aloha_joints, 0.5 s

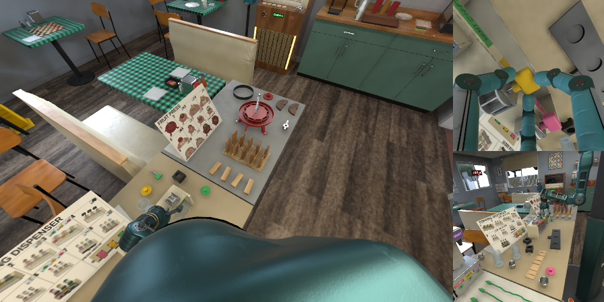R joints -40 -5 114 -37 -92 -119, 342 134 150, -1 -1 -100, -88 47 0, 33, tips 0 -28 152, 15 9 149, -25 14 152. Torso joints 839. Base. Head -25 55. Camera 95 -31 923, 52 -24 -82, -42 -91 0
[-0.701, -0.088, 1.986, -0.643, -1.603, -2.074, 0.22, 0.000, -0.028, 0.152, 0.015, 0.009, 0.149, -0.025, 0.014, 0.152, 0.839, 0.000, 0.000, 0.000, -0.438, 0.959]

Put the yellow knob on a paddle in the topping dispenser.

[-0.697, -0.068, 1.962, -0.642, -1.599, -2.075, 0.12, 0.000, -0.017, 0.148, 0.016, 0.005, 0.148, -0.014, 0.001, 0.146, 0.839, 0.000, 0.000, 0.000, -0.438, 0.959]
